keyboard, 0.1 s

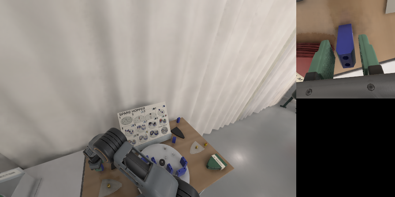R -346 787 337, 0 100 0, 12 0 -99, 39. Base. Camera 1643, 0 54 84, 100 0 0

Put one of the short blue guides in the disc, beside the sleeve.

> f2 w1
